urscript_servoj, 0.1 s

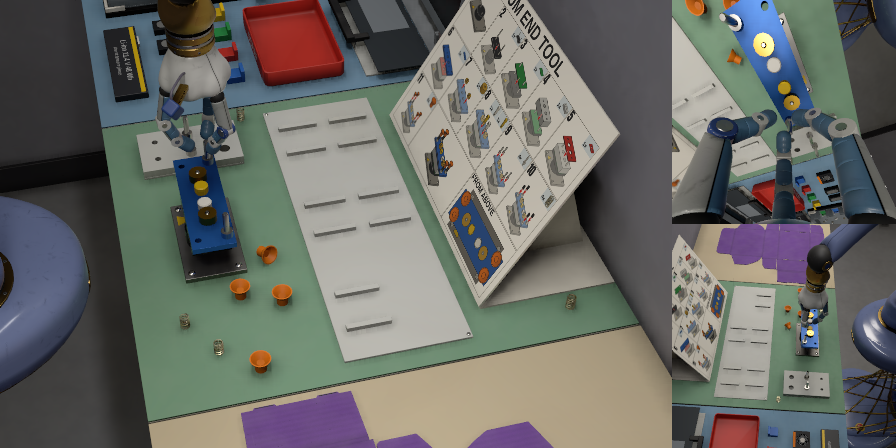R joints 33 12 53 119 -13 54 -94, 412 92 151, 1 -1 -100, -51 86 -1, 20, tips 0 -18 147, 16 9 147, -15 9 147. Torso joints 539. Base. Camera 231 -1067 1092, 22 69 -69, 95 -30 0
servoj([0.5732, 0.2164, 0.9221, 2.0761, -0.2217, 0.9420, -1.6401])
rq_move(220)
set_thumb([0.000, -0.018, 0.147])
set_index([0.016, 0.009, 0.147])
set_middle([-0.015, 0.009, 0.147])
set_torso([0.539])
set_base([0.000, 0.000, 0.0000])

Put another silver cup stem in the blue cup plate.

servoj([0.4166, 0.2881, 0.9251, 2.0151, -0.2784, 0.9658, -1.4776])
